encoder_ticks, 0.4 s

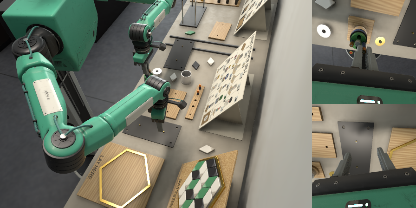R joints 84 55 -100 117 -100 78 -117, 498 -255 130, 0 0 -100, 0 -100 0, 60. L joints 73 20 -86 123 75 -97 90, 386 2 170, 0 0 -100, -21 -98 0, 9. Torso joints 772. Base. Camera 661 -842 975, -18 62 -77, 98 17 -10
2999,2675,908,3375,905,2934,715,60,2876,2275,1067,3448,2899,947,3067,9,772,0,0,2048

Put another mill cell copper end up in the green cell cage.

2999,2675,908,3375,905,2934,715,60,2872,2275,1063,3447,2893,950,3067,0,772,0,0,2048
